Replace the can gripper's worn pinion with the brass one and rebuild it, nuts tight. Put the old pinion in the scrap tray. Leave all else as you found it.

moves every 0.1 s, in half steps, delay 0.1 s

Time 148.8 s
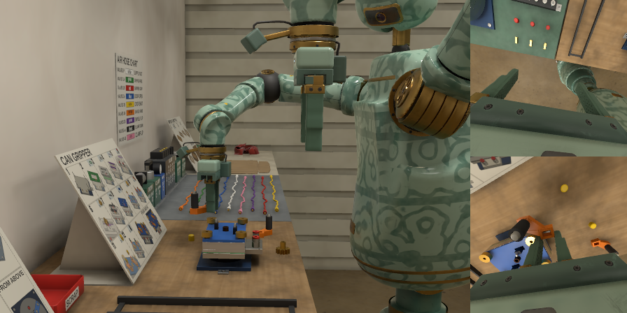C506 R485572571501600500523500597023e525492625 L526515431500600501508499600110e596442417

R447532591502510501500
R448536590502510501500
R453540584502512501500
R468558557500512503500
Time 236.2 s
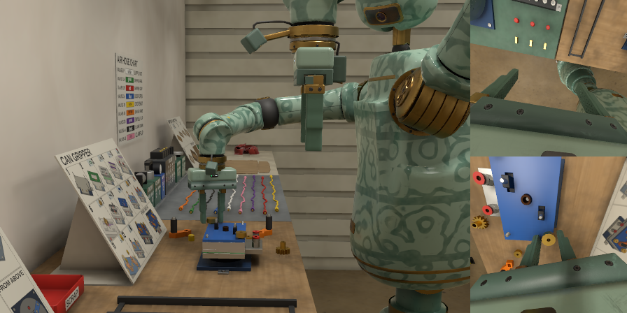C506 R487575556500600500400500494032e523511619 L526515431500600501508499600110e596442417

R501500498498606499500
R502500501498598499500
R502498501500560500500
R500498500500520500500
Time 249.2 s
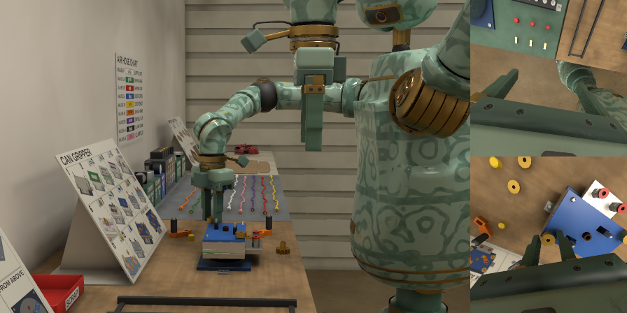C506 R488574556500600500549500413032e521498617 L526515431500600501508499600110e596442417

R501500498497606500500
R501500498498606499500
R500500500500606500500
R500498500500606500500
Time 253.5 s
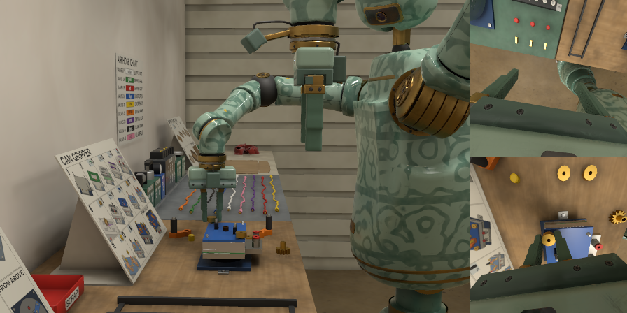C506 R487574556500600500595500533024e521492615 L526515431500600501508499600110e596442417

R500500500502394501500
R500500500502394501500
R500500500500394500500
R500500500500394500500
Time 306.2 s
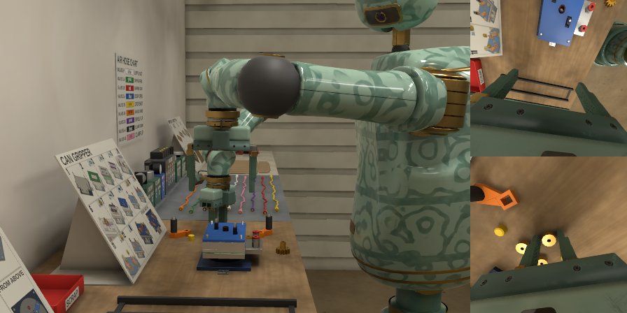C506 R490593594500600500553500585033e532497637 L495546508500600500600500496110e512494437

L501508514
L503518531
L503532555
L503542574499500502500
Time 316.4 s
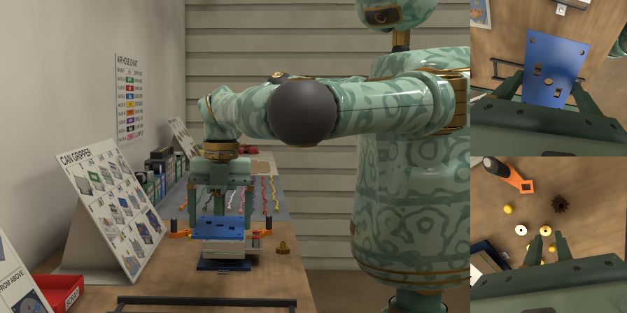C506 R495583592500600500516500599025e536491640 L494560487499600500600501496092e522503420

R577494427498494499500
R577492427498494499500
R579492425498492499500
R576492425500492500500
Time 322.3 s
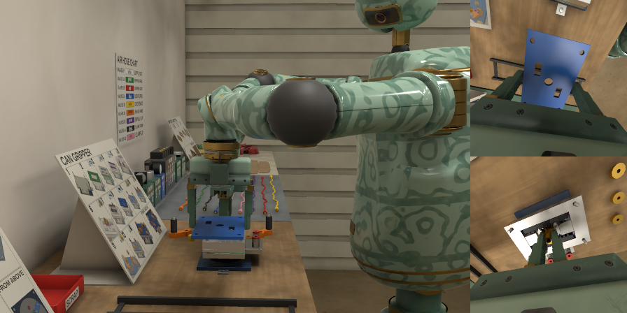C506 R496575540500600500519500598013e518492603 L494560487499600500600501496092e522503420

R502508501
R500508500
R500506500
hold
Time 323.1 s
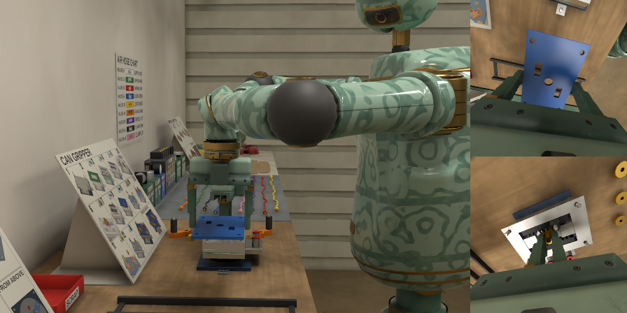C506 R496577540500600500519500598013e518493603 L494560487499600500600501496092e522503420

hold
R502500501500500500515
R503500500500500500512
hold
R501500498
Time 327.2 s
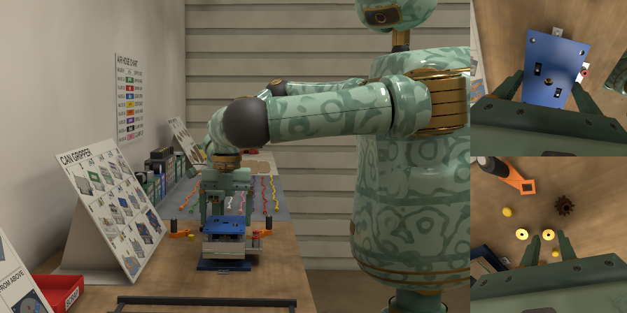C506 R490588594500600500519500598033e534497639 L496573541500600500600500496092e506510470

L500506500
L503506500
L503508500
L501508498
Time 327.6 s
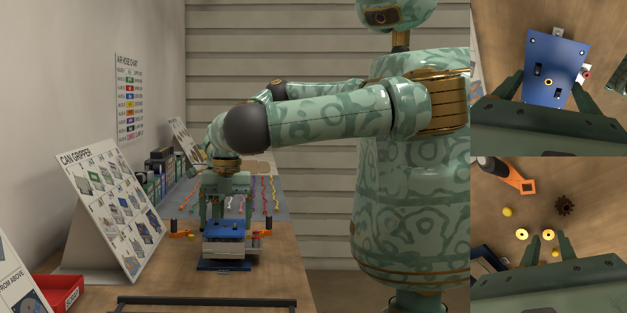C506 R490588594500600500519500598033e534497639 L496575541500600500600500496092e507512470

L500508500
L500506500
L503504500
hold
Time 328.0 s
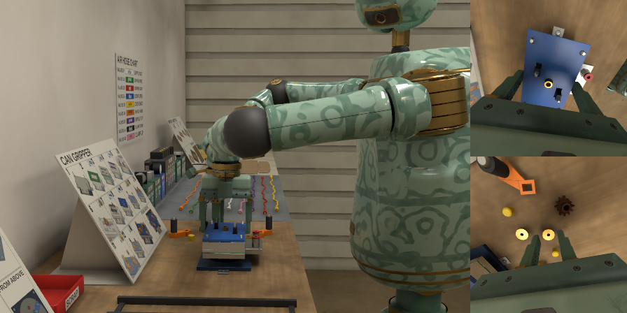C506 R490588594500600500519500598033e534497639 L496577541500600500600500496092e507513470

hold
L500498500
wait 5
R501508498 L503498500500500500516
R501518498
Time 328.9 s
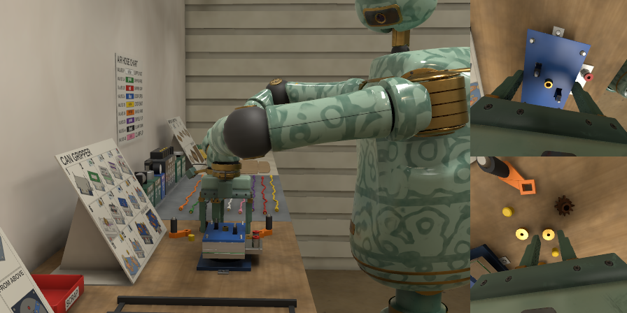C506 R490588594500600500519500598033e534497639 L496577541500600500600500496092e507513470

R502522501
R502520501 L500496500
R501514498 L500482500
R501506498500500500467 L500464500
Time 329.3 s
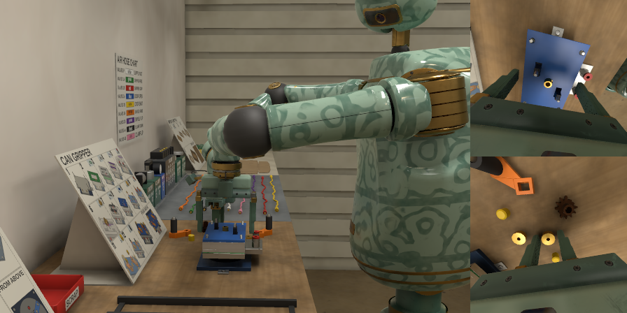C506 R490593594500600500519500598033e534500638 L496575541500600500600500496108e506512470

L501442498
L502428494
L500426472
L499432445
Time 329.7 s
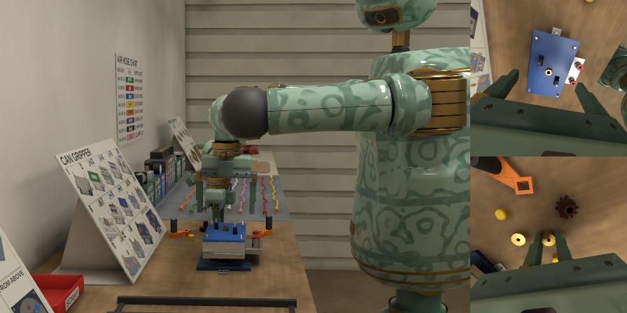C506 R490593594500600500519500598024e533500638 L496561539500600500600500496108e506502467

L499448418
L499462402
L498470397
L498472397
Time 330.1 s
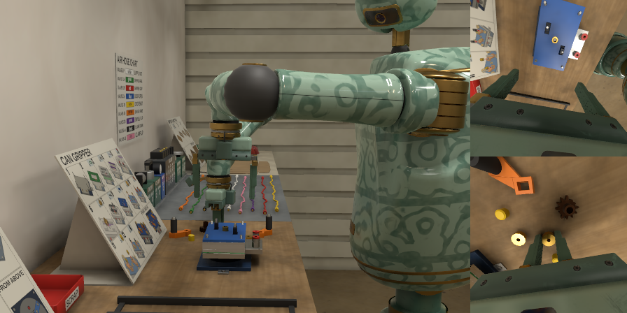C506 R490593594500600500519500598024e534500638 L496551519499600500600501496108e509495447

R500500500 L498470397
L498470397e541494411
L498472397
L498472397
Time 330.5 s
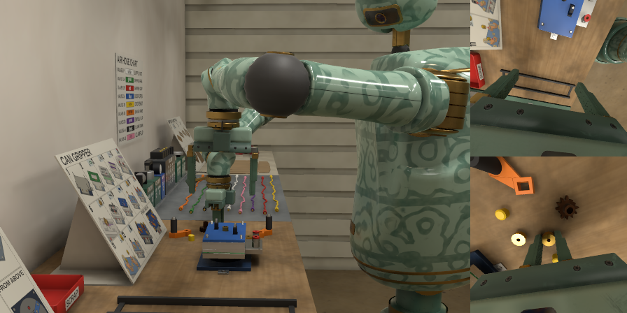C506 R490593594500600500519500598024e533500638 L495545497499600500600501496108e517493427

L498470397
L499474402
L499480423
L498486449
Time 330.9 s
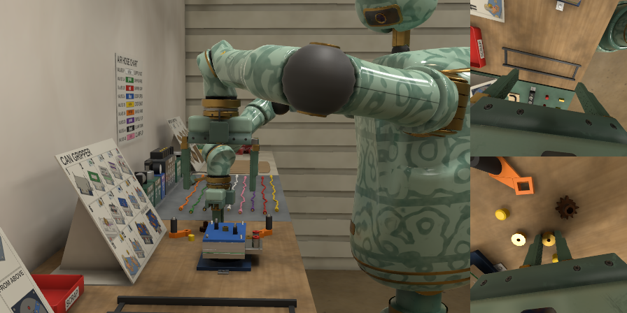C506 R490593594500600500519500598024e533500638 L494539477499600500600501495108e529492413

L499494476498500499500
L501498493
hold
hold
hold
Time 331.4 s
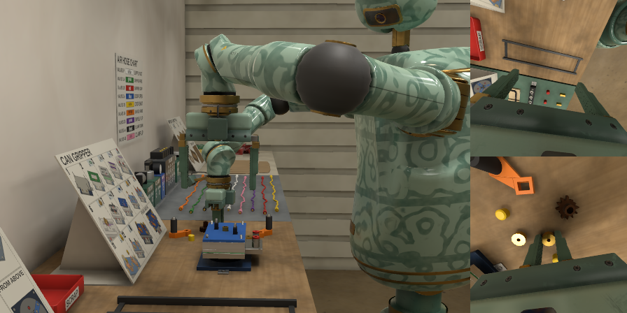C506 R490593594500600500519500598024e533500638 L494538473500600500600500496108e530492411

hold
hold
R502500501
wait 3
R500482500
R501460496
R508442472500498500500
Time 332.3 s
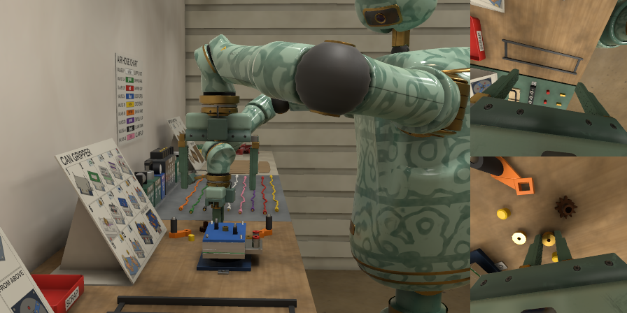C506 R490589594500600500519500598024e534497639 L493539474500600500600500495108e530492412

R514434446500496500500
R519444419500496500500
R521460403500496500500
R522468396500496500500
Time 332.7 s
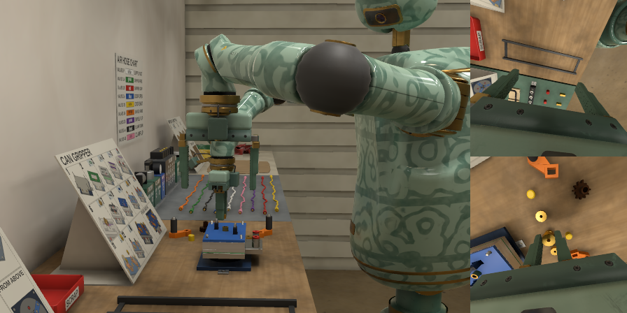C506 R494577578499600500516500599024e530491632 L494538473500600500600500496108e530492412

R524468394498496499500
R524468394498496499500
R522468396498496499500
R525468396498496499500
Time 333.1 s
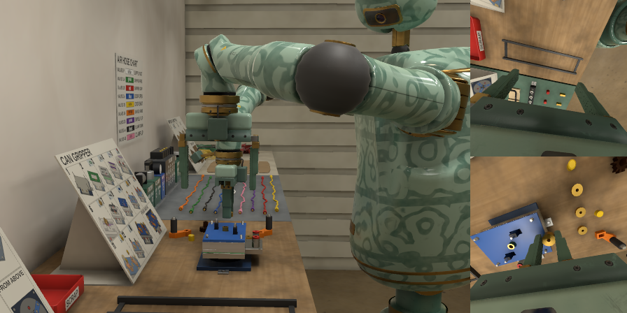C506 R498570555500600500514500599024e522488617 L494538474500600500600500495108e530492412

R525468396500494500500
R524468397
R521472400497496500500
R519502419497496500500
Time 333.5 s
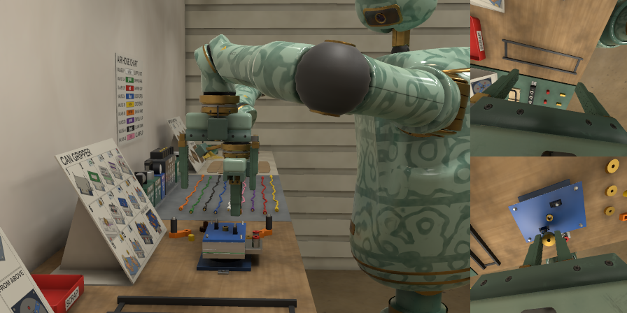C506 R503564532500600501510499599024e518485599 L494539473500600500600500495108e530492412

R514532443499496502500
R505540473
R501534493
R502520501
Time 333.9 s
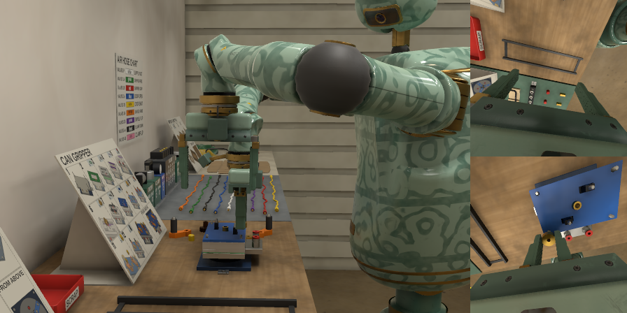C506 R505571524500600500509500600024e516491591 L494539473500600500600500495108e530492412

hold
hold
hold
hold
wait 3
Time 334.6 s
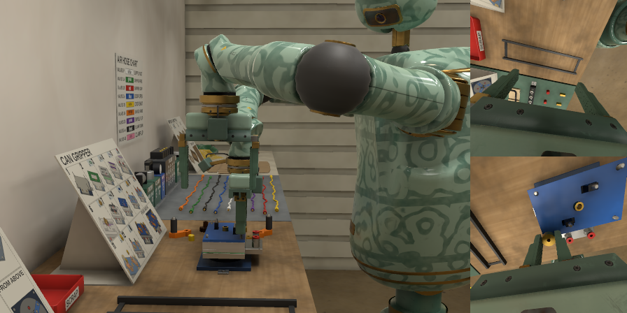C506 R505572524500600500509500600024e516491591 L494539473500600500600500495108e530492412

R502500501
R500502503
R500506500
R500508500
R500508500
R502506501
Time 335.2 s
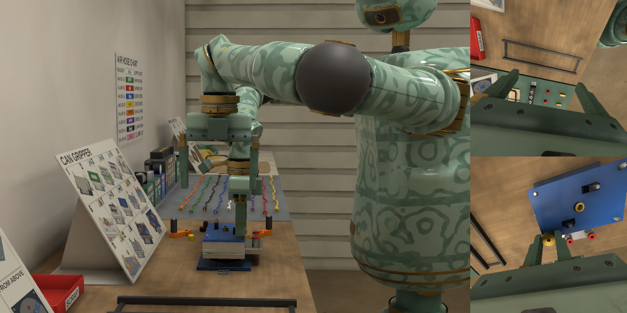C506 R505574525500600500509500600024e516492591 L494539473500600500600500496108e530492411

R502502501
hold
hold
R502502501498544499500
R502502501498588499500
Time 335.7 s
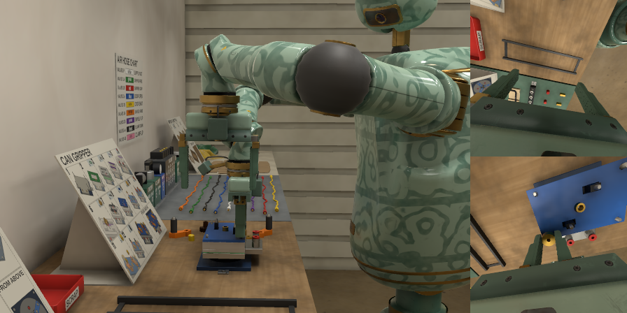C506 R504574525500600500513500599024e516493591 L494539473500600500600500495108e530492412

R502502501498604499500
R502502501498606499500
R502502501498606499500
R503502500498604499500
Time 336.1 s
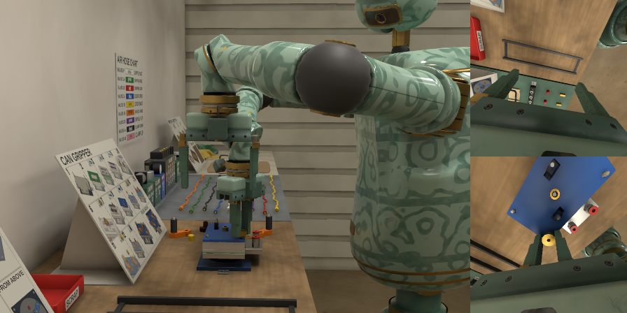C506 R505574525500600500579500562024e516496592 L494539473500600500600500495108e530492412

R503502500498606499500
R503502500498606499500
R501502498498606499500e501530508
R501502498500606500500
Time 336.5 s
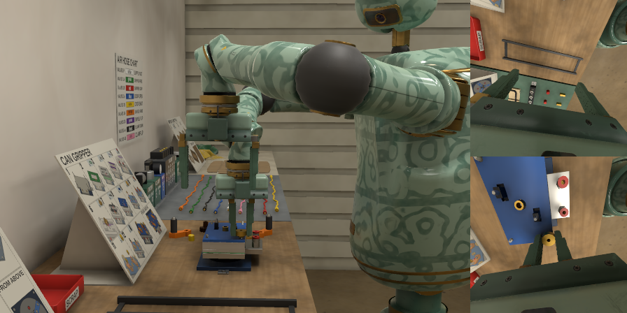C506 R505574525500600500599500487024e516501593 L494538473500600500600500495108e530492412

R501502498498606499500
R501502498497606500500
R501502498500606500500
R501502498498604499500
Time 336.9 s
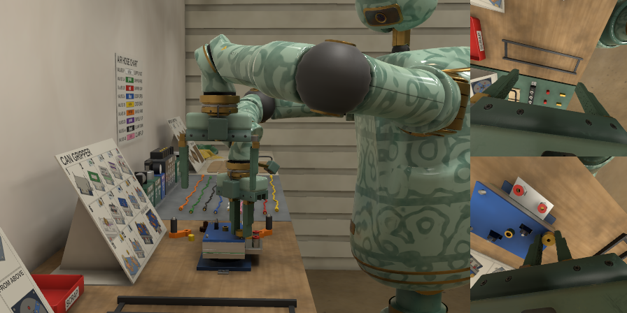C506 R505574524500600500560500420024e516506594 L494539474500600500600500495108e530492412

R501502498498604499500
R500502500500606500500
R500502500500606500500e505536504
R500502500498606499500
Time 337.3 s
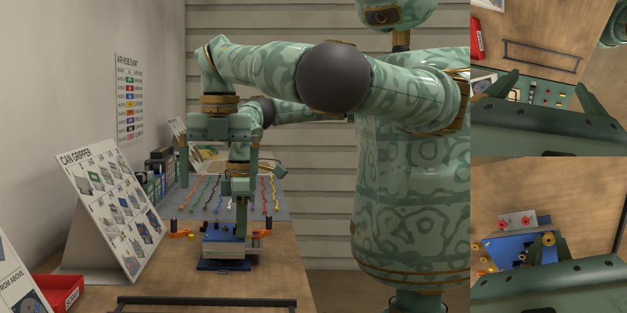C506 R505574524500600501485501401024e517512595 L494538473500600500600500496108e530492411

R500502500497606500500
R500502500500606500500
R500502500500606500500
R500502500500606500500
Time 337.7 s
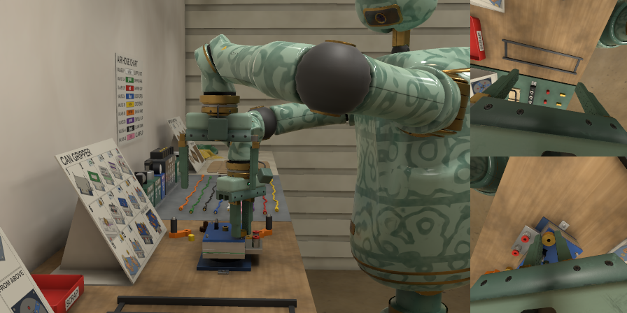C506 R505574524500600500419500442024e518518595 L494538473500600500600500496108e530492411

R500502500498606499500e506522500
R500502500498598499515
R500502500500562500508
hold
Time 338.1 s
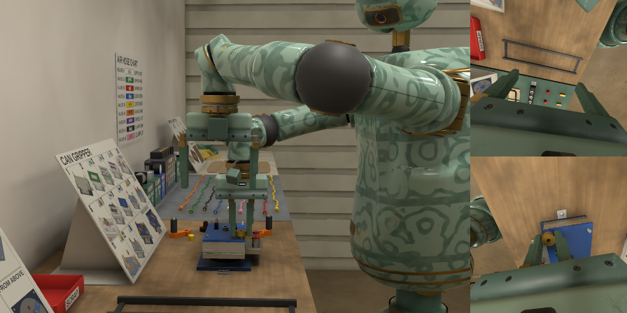C506 R505574524500600500401500511039e519522595 L494538473500600500600500495108e530492412

hold
R502500501500492500500
R502500501500456500500
R500498500500416500500
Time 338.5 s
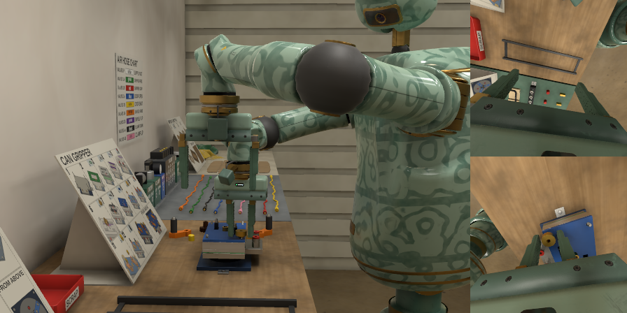C506 R505574524500600500400500508032e519521595 L494538473500600500600500495108e530492412

R501496498500396500500
R503496500500394500500
R502498501500394500500
R500498500500394500500
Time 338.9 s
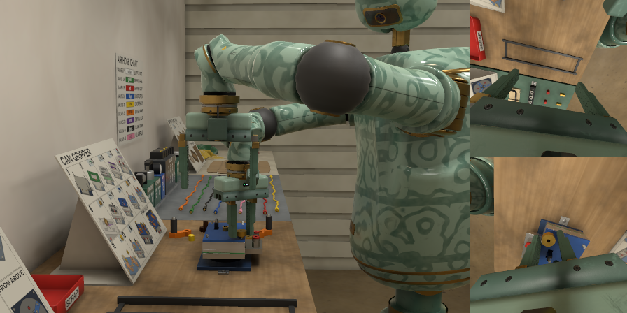C506 R505574524500600500423500437032e517514595 L494538473500600500600500495108e530492412

R500498500499394502500
R502500501500394500500
R502500501500394500500
R501498498500394500500
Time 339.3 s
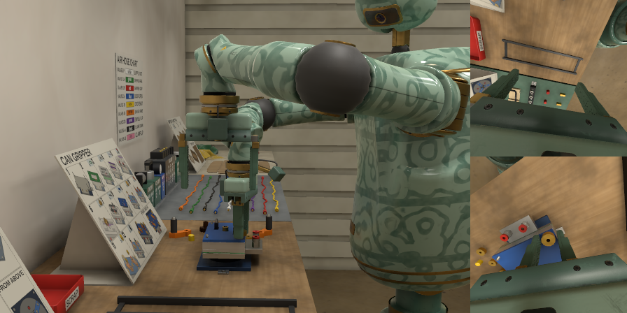C506 R505574524500600500493500400032e516507595 L494538473500600500600500495108e530492412

R502498501500394500500
R502498501500396500500
R502498501500396500500
R500498500500394500500
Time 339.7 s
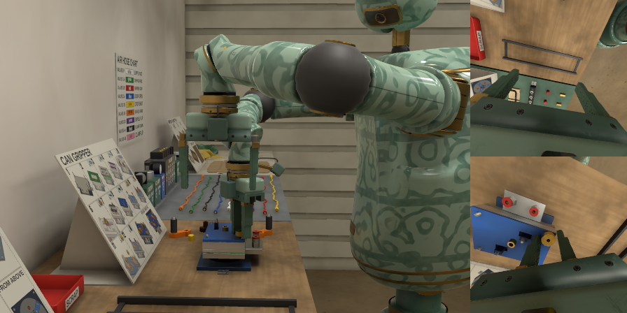C506 R505574524500600500567500426032e516501593 L494539473500600500600500495108e530492412

R500500500500394500500
R502500501500394500500
R502498501499394502500
R502498501500394500500e500490497
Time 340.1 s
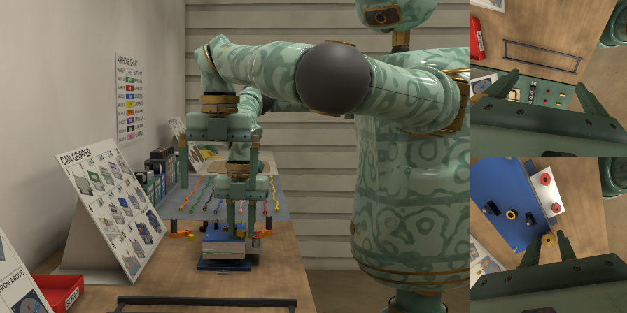C506 R505574525500600500600500498032e516497592 L494539473500600500600500495108e530492412

R500498500500394500500
R500500500500394500500
R500498500502394501500
R500498500502394501500
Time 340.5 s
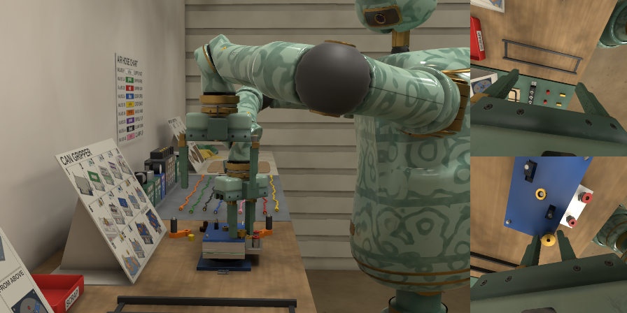C506 R505574525500600500570500571032e516494591 L494539473500600500600500495108e530492412

R502500501500396500500
R500498500500396500500
R500498500500394500500
R501498498502394501500
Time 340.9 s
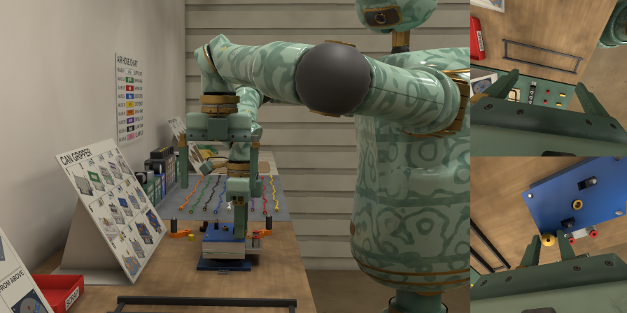C506 R505574525500600500497500600032e516490590 L494539474500600500600500495108e530492412

R501500498502394501500
R502500501500400500500
R500498500500440500500
R500498500502480501500
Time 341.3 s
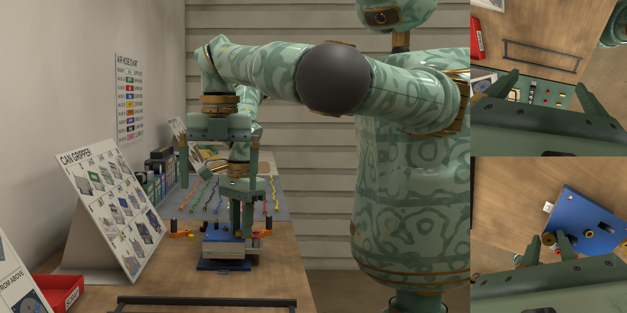C506 R505574525500600500430500572032e517488589 L494539473500600500600500495108e530492411

hold
R502500501500500500468
hold
hold
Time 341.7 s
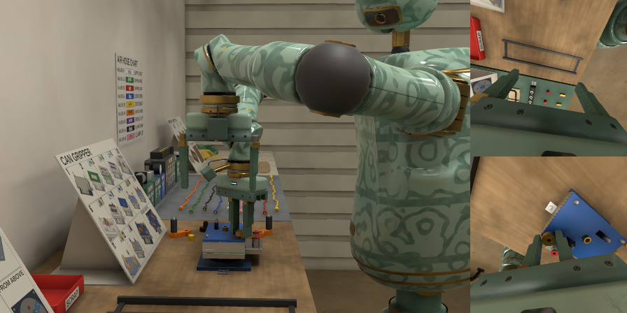C506 R504574524500600500428500569024e517488589 L494539473500600500600500495108e530492411

hold
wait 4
R502500501500546500500
R502500501498590499500
R502500501498604499500
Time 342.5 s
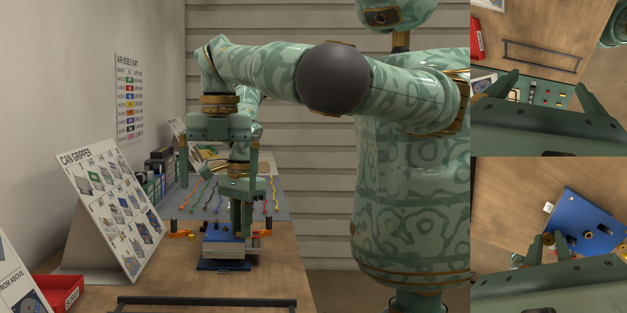C506 R504574524500600500455500589024e517489589 L494539473500600500600500495108e530492411

R502500501498606499500
R502500501498606499500
R502500501498606499500
R502500501498606499500e498522512
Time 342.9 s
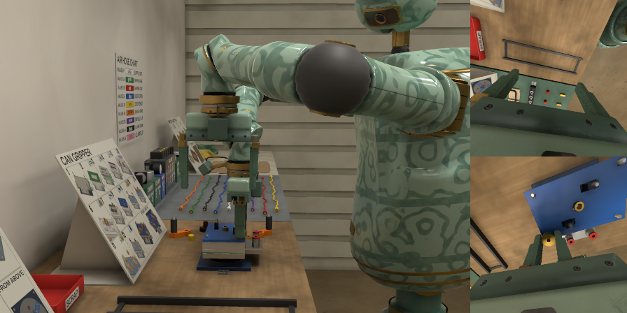C506 R504574525500600501533499594024e516491590 L494539473500600500600500495108e530492412

R502500501497606500500
R503500500497606500500
R503500500497606500500
R503500500497606500500
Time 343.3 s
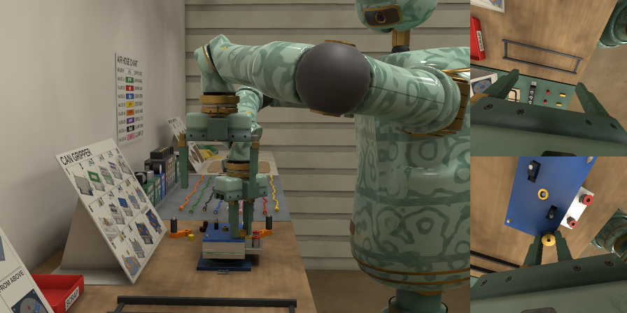C506 R505574525500600501591500541024e516495592 L493539473500600500600500495108e530492412

R501500498497606500500
R501500498497606500500
R501500498499606502500
R501500498500606500500
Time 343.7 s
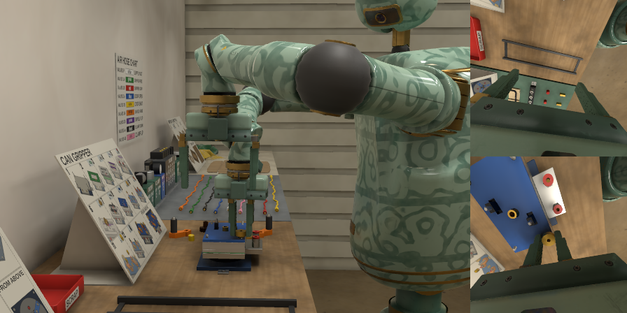C506 R505574525500600500593500462024e516499593 L494538474500600500600500495108e530492412

R501500498498606499500
R501500498500606500500e502530507
R500500497500606500500
R498500499497606500500
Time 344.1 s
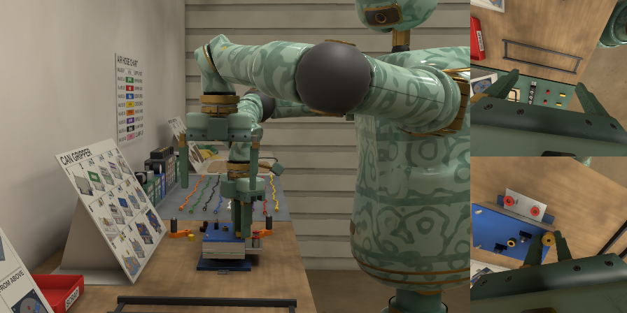C506 R505574524500600501536501407024e516505594 L494538474500600500600500495108e530492412

R498500499497606500500
R498500499500606500500
R498500499500606500500
R498500499498606499500
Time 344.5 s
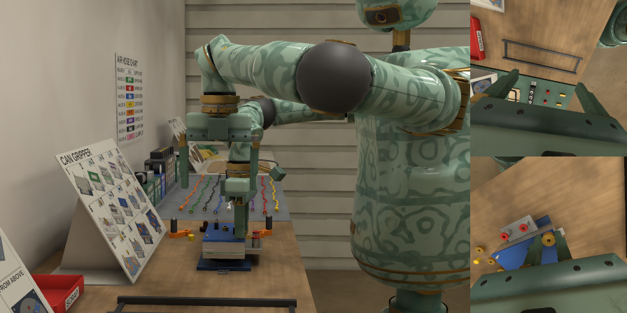C506 R505574524500600501458501409024e517510595 L494538473500600500600500495108e530492411

R498500499498606499500
R500500500499606502500
R500500500500606500500
R499500502500606500500
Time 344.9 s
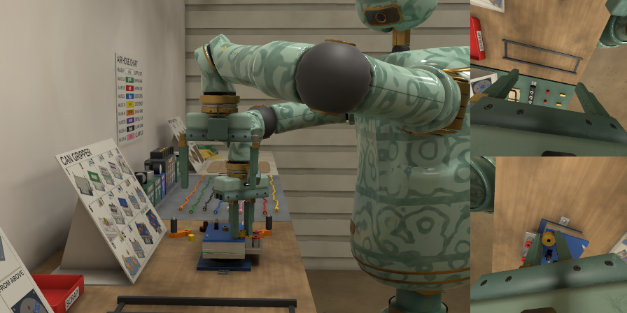C506 R505574524500600500405500469024e518517595 L494539473500600500600500495108e530492411

R499500502500598500515
R499500502500560500508
R502502501498520499500
hold
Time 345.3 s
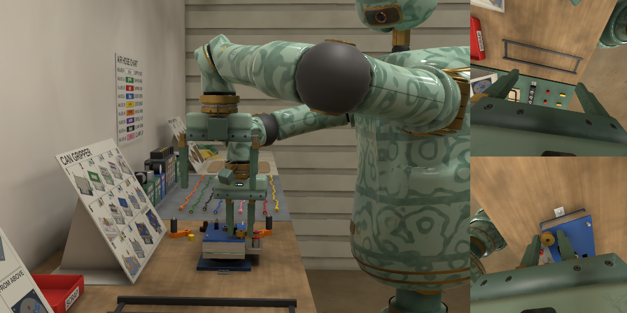C506 R504574524500600500401500516032e519521595 L493538474500600500600500495108e530492412

R501498498499492502500
R501498498500454503500
R503500500502414501500e494480500
R501498498500398500500
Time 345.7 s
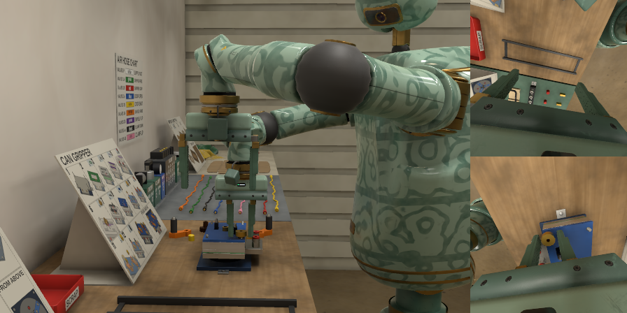C506 R505574524500600500402500482032e518518595 L494539473500600500600500495108e530492412

R500498500500394500500
R502498501500394500500
R503498500500394500500
R501498498500394500500
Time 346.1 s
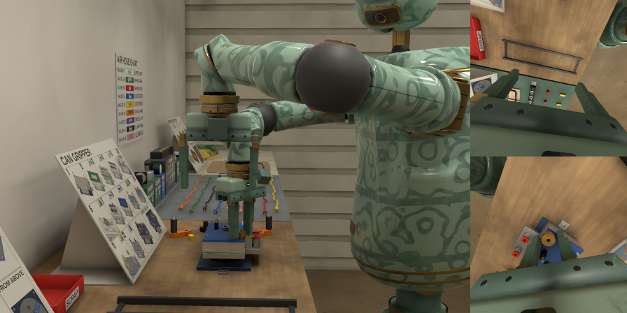C506 R505574524500600500446500416032e517512595 L494538473500600500600500495108e530492412

R500500500500394500500
R502500501500394500500
R502498501500394500500
R502498501499394502500
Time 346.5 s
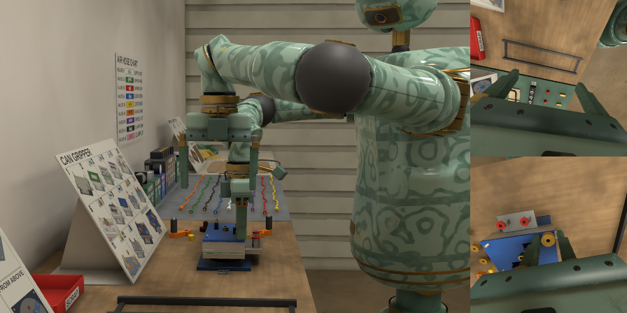C506 R505574524500600500524500403032e516505594 L494539473500600500600500495108e530492412

R500498503499396502500
R500498503502394501500
R500498500502394501500
R500498500500394500500e500486497
